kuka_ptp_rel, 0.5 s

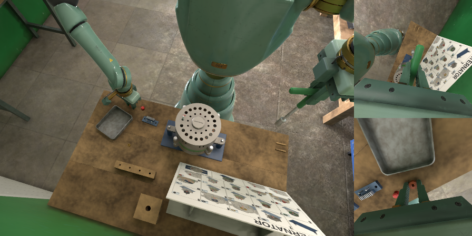R joints 81 64 -126 113 -137 58 -112, 322 -333 774, 0 0 -100, -33 -94 0, 20. L joints 110 54 -76 124 160 -133 -134, 359 219 1171, 0 -1 -100, 97 23 0, 14. Torso joints 358. Base. Camera 675 -20 1574, -40 -11 -91, -28 96 0

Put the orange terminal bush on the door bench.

R: PTP_REL {A1 -0.03, A2 -0.09, A3 -0.02, A4 -0.17, A5 0.14, A6 -0.08, A7 -0.08}
R: GRIP(33.3)
L: GRIP(0.0)
